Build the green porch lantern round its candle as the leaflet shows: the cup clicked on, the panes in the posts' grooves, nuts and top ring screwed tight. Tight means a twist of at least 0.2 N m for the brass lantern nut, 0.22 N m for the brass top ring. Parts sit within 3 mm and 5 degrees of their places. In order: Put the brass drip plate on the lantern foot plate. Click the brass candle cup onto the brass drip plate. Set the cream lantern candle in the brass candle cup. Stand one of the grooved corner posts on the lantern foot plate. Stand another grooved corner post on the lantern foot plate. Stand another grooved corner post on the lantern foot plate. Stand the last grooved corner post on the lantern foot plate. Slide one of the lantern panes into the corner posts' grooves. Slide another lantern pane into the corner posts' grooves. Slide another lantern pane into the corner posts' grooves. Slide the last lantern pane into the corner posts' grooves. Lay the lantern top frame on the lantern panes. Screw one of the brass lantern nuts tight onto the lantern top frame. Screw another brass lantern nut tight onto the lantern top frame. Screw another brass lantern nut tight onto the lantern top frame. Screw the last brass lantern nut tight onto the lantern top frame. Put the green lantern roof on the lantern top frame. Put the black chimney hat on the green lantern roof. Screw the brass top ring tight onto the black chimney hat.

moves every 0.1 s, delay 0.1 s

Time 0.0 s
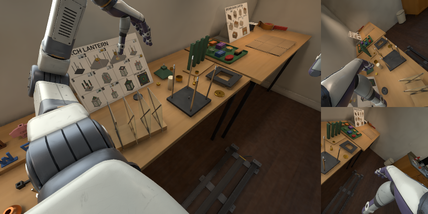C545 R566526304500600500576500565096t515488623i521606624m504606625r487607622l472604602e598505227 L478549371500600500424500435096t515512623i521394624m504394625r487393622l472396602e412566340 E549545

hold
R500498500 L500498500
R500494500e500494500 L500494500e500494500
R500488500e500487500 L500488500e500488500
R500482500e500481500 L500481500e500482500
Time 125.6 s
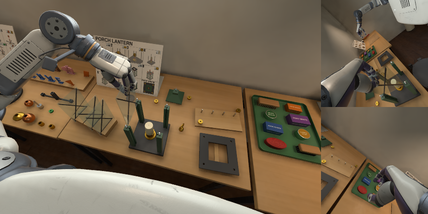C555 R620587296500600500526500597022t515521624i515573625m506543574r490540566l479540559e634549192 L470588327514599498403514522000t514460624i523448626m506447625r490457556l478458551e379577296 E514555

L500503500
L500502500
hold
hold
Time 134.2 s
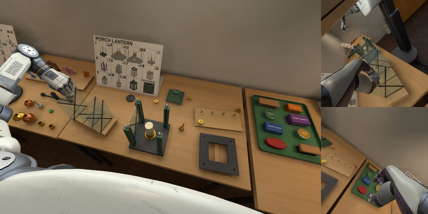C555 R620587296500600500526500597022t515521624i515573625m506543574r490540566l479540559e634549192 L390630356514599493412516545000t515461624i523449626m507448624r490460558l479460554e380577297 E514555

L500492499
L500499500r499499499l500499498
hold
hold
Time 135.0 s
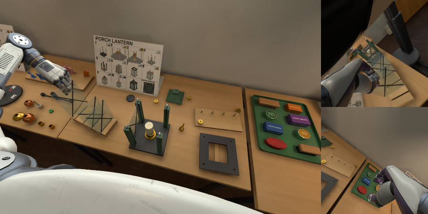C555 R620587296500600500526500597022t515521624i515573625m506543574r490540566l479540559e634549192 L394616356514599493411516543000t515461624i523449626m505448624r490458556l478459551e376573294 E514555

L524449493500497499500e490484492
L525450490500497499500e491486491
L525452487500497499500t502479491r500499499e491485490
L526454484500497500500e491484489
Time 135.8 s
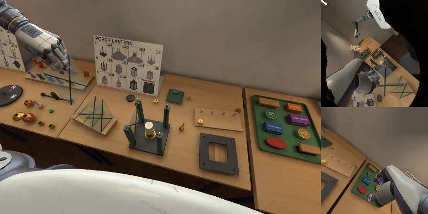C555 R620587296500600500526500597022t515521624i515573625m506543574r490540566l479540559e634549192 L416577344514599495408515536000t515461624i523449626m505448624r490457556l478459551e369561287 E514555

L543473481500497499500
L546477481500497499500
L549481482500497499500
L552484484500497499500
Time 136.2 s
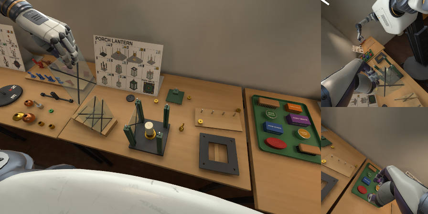C555 R620587296500600500526500597022t515521624i515573625m506543574r490540566l479540559e634549192 L435567336515599496407515533000t515461624i523449626m505448624r490457556l478459551e371561289 E514555

L553489486500497499500
L554492486e518508526
L554494486500498499500
L554496487500497499500
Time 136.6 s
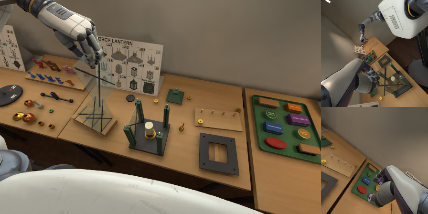C555 R620587296500600500526500597022t515521624i515573625m506543574r490540566l479540559e634549192 L456562330515599497406515529000t515461624i523449626m505448624r490457556l478459551e378565300 E514555

L555500487500497499500
L555503488501497499500
L555506489
L554510489500498499500
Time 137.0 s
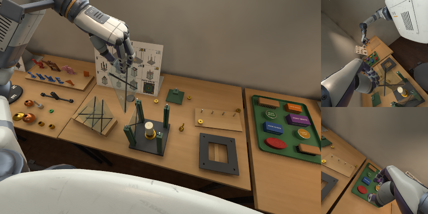C555 R620587296500600500526500597022t515521624i515573625m506543574r490540566l479540559e634549192 L476562325515599497405515526000t515461624i523449626m505448624r490457556l478459551e387567310 E514555

L552517490
L546524491
L533531494e517513507
L519535497
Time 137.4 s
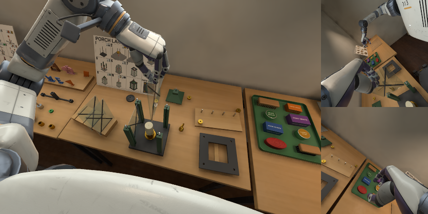C555 R620587296500600500526500597022t515521624i515573625m506543574r490540566l479540559e634549192 L499571320516599497404516525000t515461624i523449626m505448624r490457556l478459551e403573320 E514555

L508536499t501479492i498512495m500510495
L502532500
L500520501
hold
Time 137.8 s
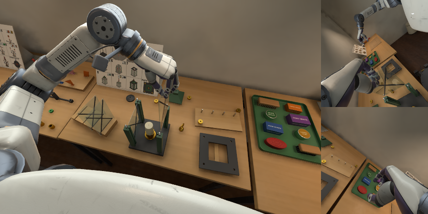C555 R620587296500600500526500597022t515521624i515573625m506543574r490540566l479540559e634549192 L503583319516599497404516524000t515461624i524449626m506448625r490457556l478459551e402578317 E514555

L500501500
hold
hold
L499501501501498501500t502479491i497510496m499511493
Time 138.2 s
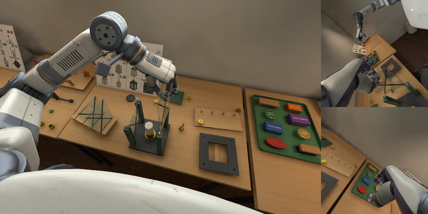C555 R620587296500600500526500597022t515521624i515573625m506543574r490540566l479540559e634549192 L502585320516599498404516524000t515461624i524449626m507448625r490457556l478459551e401579317 E514555

L498502501502495501500
L499501501
hold
hold
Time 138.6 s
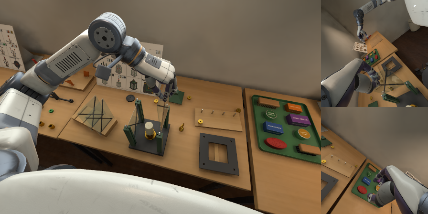C555 R620587296500600500526500597022t515521624i515573625m506543574r490540566l479540559e634549192 L502586320515599500403515520000t515461624i525450626m509448624r490457556l478459551e400579316 E514555

hold
L502500500500497503500
L503500500501494505500
L502500499501495504500
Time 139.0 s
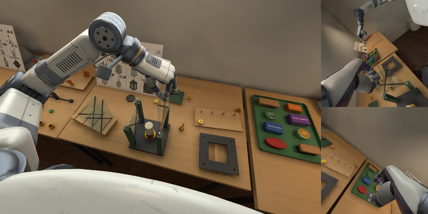C555 R620587296500600500526500597022t515521624i515573625m506543574r490540566l479540559e634549192 L502586320514599500403514519000t515461624i525450626m509448624r490457556l478459551e401578317 E514555

hold
L500499500t502478491m496511494
hold
hold
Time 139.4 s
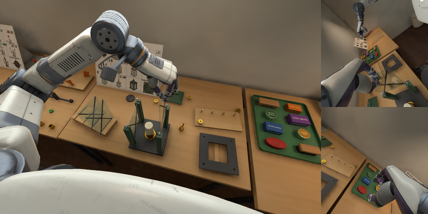C555 R620587296500600500526500597022t515521624i515573625m506543574r490540566l479540559e634549192 L503586320510599502402510515000t515461624i525450626m508448624r490457556l478459551e402577318 E514555

hold
L499500499
L498500499
hold
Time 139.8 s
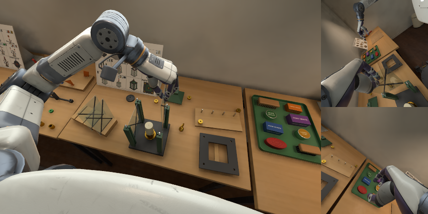C555 R620587296500600500526500597022t515521624i515573625m506543574r490540566l479540559e634549192 L502586320510599502402510515000t515461624i525449626m503449624r490457556l478459551e401577318 E514555

L499500500
L500501500
L500503500t503478491i496511495
L500503500
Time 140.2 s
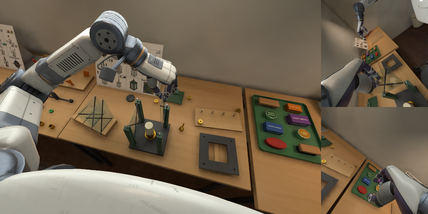C555 R620587296500600500526500597022t515521624i515573625m506543574r490540566l479540559e634549192 L502586320511599502402510515000t515461624i525449626m503449624r490457556l478459551e401577317 E514555

L500503500
L500503500
L500499500
L500499500
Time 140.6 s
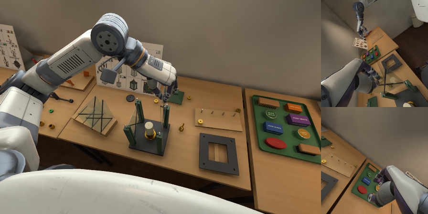C555 R620587296500600500526500597022t515521624i515573625m506543574r490540566l479540559e634549192 L502587320511599502402510515000t515461624i525449625m503449624r490457556l478459551e401578317 E514555

hold
L500500500
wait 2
Li496512495
L500499500
L500497500
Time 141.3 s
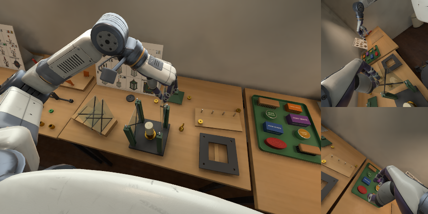C555 R620587296500600500526500597022t515521624i515573625m506543574r490540566l479540559e634549192 L502587320510599502402510515000t515461624i525449626m503449624r490457556l478459551e401578317 E514555

L501496499500502501500
L502496498501505502500
L502498498501506502500
hold
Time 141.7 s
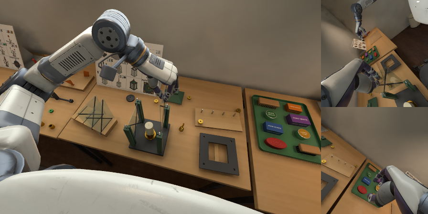C555 R620587296500600500526500597022t515521624i515573625m506543574r490540566l479540559e634549192 L502586319508600502402508520000t515462624i525450626m503449624r490457556l478459551e403577319 E514555

Lt502478491i495513494m502511493
hold
hold
hold
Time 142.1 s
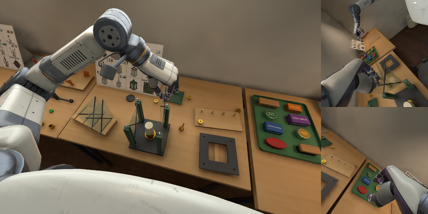C555 R620587296500600500526500597022t515521624i515573625m506543574r490540566l479540559e634549192 L503586319508600502403508521000t514461624i522449626m503449623r490457556l478459551e404577319 E514555

L501500501499501501500
hold
L500500501499500501500
hold
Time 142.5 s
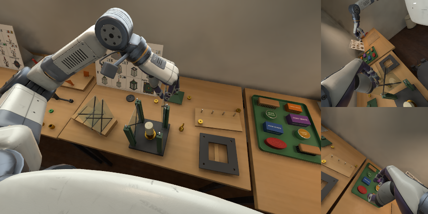C555 R620587296500600500526500597022t515521624i515573625m506543574r490540566l479540559e634549192 L503586320507600501403507522000t514461624i522449626m503449623r490457556l478459551e404577319 E514555

L499501500
L500503499
L500504500t501478491
L500504500
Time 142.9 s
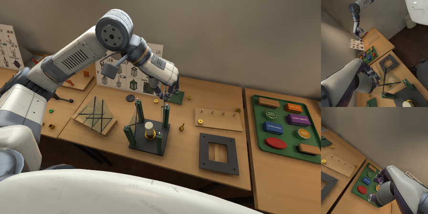C555 R620587296500600500526500597022t515521624i515573625m506543574r490540566l479540559e634549192 L503587320507600500403507522000t514461624i522449626m503449623r490457556l478459551e404577319 E514555

L500503500
L500503500
L500505500
L500499500
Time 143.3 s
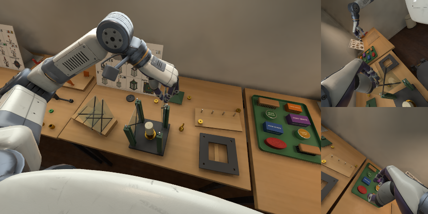C555 R620587296500600500526500597022t515521624i515573625m506543574r490540566l479540559e634549192 L503588320507600501403507521000t514461624i522449626m503450623r490457556l478459551e404578319 E514555

hold
hold
hold
hold
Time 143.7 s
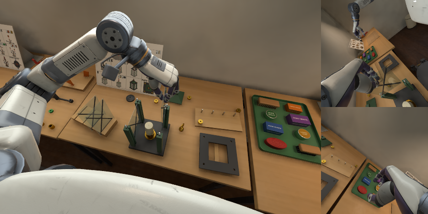C555 R620587296500600500526500597022t515521624i515573625m506543574r490540566l479540559e634549192 L503588319507600500403507521000t514461624i522449626m503450623r490457556l478459551e404578319 E514555

hold
L500495500
L500491501500501500500
L500493501498504501500t500478491m503510495
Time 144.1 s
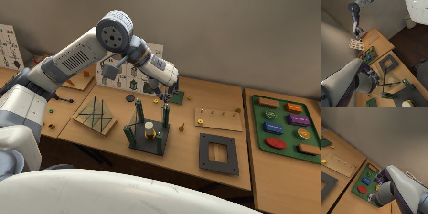C555 R620587296500600500526500597022t515521624i515573625m506543574r490540566l479540559e634549192 L503587319507600500403507522000t514461624i522449626m503449623r490457556l478459551e404577319 E514555

L500498500495508501500
L501501499496506501500m501509496
Li499512495m497505498
hold
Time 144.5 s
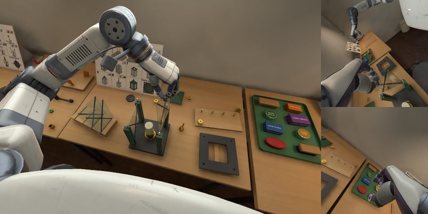C555 R620587296500600500526500597022t515521624i515573625m506543574r490540566l479540559e634549192 L503586319506600495404507528000t513462624i522450625m507448624r490457556l478459551e406577320 E514555

L499499500t502478491m499508495
Lm499511494
L499498500501499500500t503481493i497509496m499510495
L499497500502497499500t503483494i497508497m499509496
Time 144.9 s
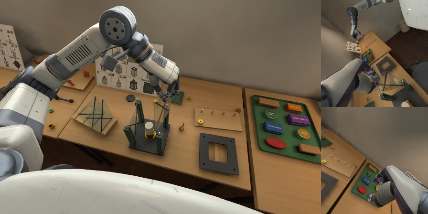C555 R620587296500600500526500597022t515521624i515573625m506543574r490540566l479540559e634549192 L502586319505600496404506528000t512461624i524451625m506447625r490457556l478459551e406577321 E514555

L499496499504495498500t503484494
L499499498504495498500t503485495i497507497m500508496
L499500499503496498500i498507497m500507496
L499500500t503486495i498506497
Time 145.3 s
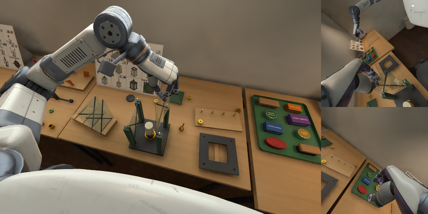C555 R620587296500600500526500597022t515521624i515573625m506543574r490540566l479540559e634549192 L502585319508600501403508523000t512462624i523451625m506448625r490457556l478459551e404577320 E514555

hold
Lm499506497
Lt504486495
Li499506498
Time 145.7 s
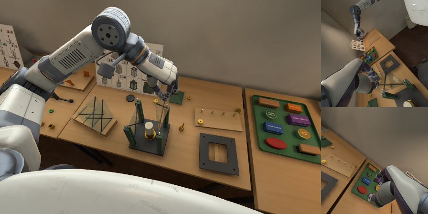C555 R620587296500600500526500597022t515521624i515573625m506543574r490540566l479540559e634549192 L502585319509600502403508522000t512462624i523450625m506448624r490457556l478459551e403577319 E514555

hold
hold
L502501499501493500500
L503502499502488501500
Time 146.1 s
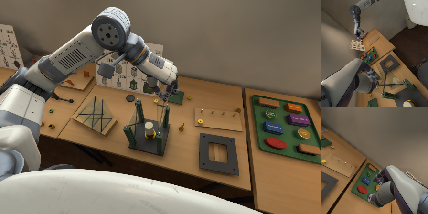C555 R620587296500600500526500597022t515521624i515573625m506543574r490540566l479540559e634549192 L502585319508600502402508518000t513462624i523450626m506448624r490457556l478459551e403577319 E514555

L502501499501490501500
L500500499500496500500
hold
hold
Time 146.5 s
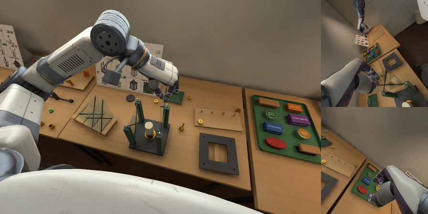C555 R620587296500600500526500597022t515521624i515573625m506543574r490540566l479540559e634549192 L503586319508600504401507510000t513462624i523450626m506448624r490457556l478459551e403576319 E514555

Lt504487496i498507497m500507497
L500500500500501501500
L500500501500502501500
L501499501499502501500
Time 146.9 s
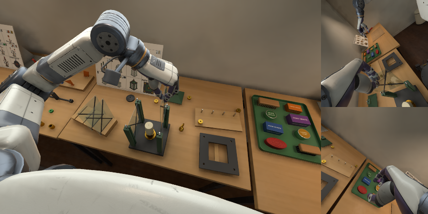C555 R620587296500600500526500597022t515521624i515573625m506543574r490540566l479540559e634549192 L503586319507600504401507511000t513463624i523450625m506448625r490457556l478459551e403576319 E514555

hold
L500500499500501501500
L500502499t505486495
L500503500
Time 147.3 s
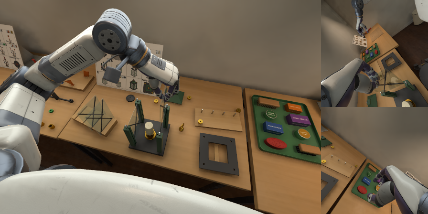C555 R620587296500600500526500597022t515521624i515573625m506543574r490540566l479540559e634549192 L503586319506600503401505513000t514463625i523450625m506448625r490457556l478459551e404576319 E514555

L500503500
L500503500
L500504500
L500499500
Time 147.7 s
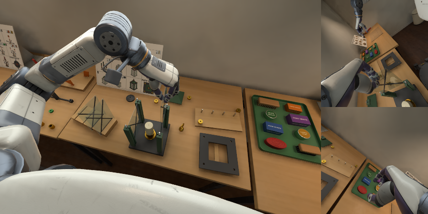C555 R620587296500600500526500597022t515521624i515573625m506543574r490540566l479540559e634549192 L503587319506600503401506513000t514462624i523450625m506448624r490457556l478459551e403577319 E514555

hold
hold
hold
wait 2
L500497500
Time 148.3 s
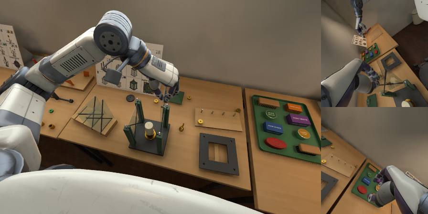C555 R620587296500600500526500597022t515521624i515573625m506543574r490540566l479540559e634549192 L503587319506600503401505513000t514462624i523450625m506448625r490457556l478459551e404576319 E514555

L500495500
L500496500500502499500
L499499499501504499500
L499501499501504499500
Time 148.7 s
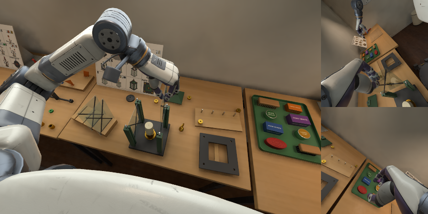C555 R620587296500600500526500597022t515521624i515573625m506543574r490540566l479540559e634549192 L503586319507600503401506514000t514462624i523450625m506448625r490457556l478459551e404576319 E514555

L500500500
hold
L500499500
hold
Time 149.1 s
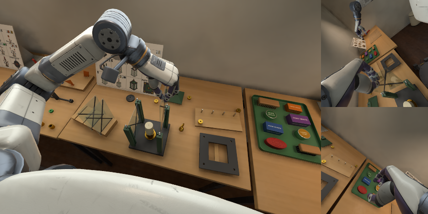C555 R620587296500600500526500597022t515521624i515573625m506543574r490540566l479540559e634549192 L503586319507600504402507517000t514462624i523450625m506448625r490457556l478459551e403576319 E514555

Lt505486496i499506498m499507496
L499500500
hold
hold
